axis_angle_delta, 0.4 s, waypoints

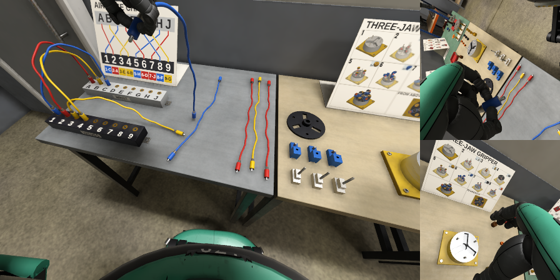R 296 -500 422, 1 0 -100, 86 -51 1, 96, tips 15 -12 123, 21 106 124, 4 106 125, -13 107 122, -28 104 102. L 394 134 368, 25 -11 -96, 42 91 0, 2, tips 18 -34 106, 19 -56 108, 7 -45 63, -10 -43 56, -22 -42 51. Base. Head 5 48. Camera 127 7 473, 57 6 -82, 8 -100 -1

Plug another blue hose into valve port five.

right position: 0.0 0.0 0.0
left position: -3.8 4.2 -0.2; rotation: -0.16 -0.24 -0.96 18.3; gripper: 0.0; thumb: 0.2 -2.0 -1.3; index: 0.5 2.2 -1.7; middle: 0.0 0.0 0.0; ring: 0.0 0.0 -0.1; little: 0.0 0.0 0.0
base: 0.0 0.0 0.0
head: 0.0 -0.1
